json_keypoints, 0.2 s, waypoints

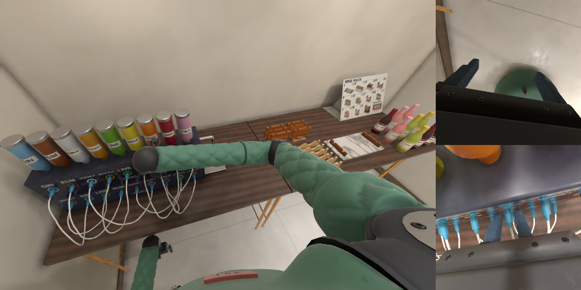R 625 102 1005, 50 0 -87, 0 -100 1, 26. L 440 243 429, 0 0 -100, 0 -100 0, 110. Base. Camera 137 -21 1607, 66 -19 -72, -28 -96 0
{"right": {"points": [565.0, 102.3, 1108.7, 624.8, 125.0, 1004.6, 624.9, 78.7, 1004.8]}, "left": {"points": [440.1, 242.8, 548.8, 439.8, 177.8, 428.7, 439.9, 307.8, 428.8]}, "base": [0.0, 0.0, 0.000]}

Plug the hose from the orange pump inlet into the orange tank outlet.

{"right": {"points": [546.1, 103.2, 1141.0, 605.9, 125.9, 1036.9, 605.9, 79.6, 1037.1]}, "left": {"points": [439.4, 242.2, 549.2, 439.3, 177.4, 429.1, 439.3, 307.4, 429.3]}, "base": [-0.1, 0.4, -0.001]}
